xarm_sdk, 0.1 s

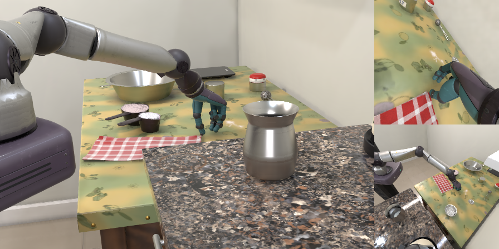R 766 60 23, 0 -1 -100, 96 -29 0, 26, tips 15 26 124, 23 67 125, 6 68 125, -10 41 66, -22 39 59. Camera -343 -652 483, 77 55 -32, 56 -82 -5
arm.set_servo_cartesian([766.0, 59.7, 23.1, -180.0, 0.3, 73.0])
arm.set_gripper_position(234)
arm.move_thumb(15.0, 25.9, 124.2)
arm.move_index(23.2, 67.2, 125.4)
arm.move_middle(6.3, 67.5, 125.0)
arm.move_ring(-10.2, 40.6, 65.7)
arm.move_little(-21.5, 38.9, 59.1)

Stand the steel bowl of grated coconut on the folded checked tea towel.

arm.set_servo_cartesian([763.0, 45.3, 56.2, -182.2, 0.4, 73.0])
arm.set_gripper_position(233)
arm.move_thumb(15.2, 25.2, 124.1)
arm.move_middle(6.3, 67.4, 124.9)
arm.move_ring(-10.3, 40.7, 65.9)
arm.move_little(-21.2, 38.9, 59.1)
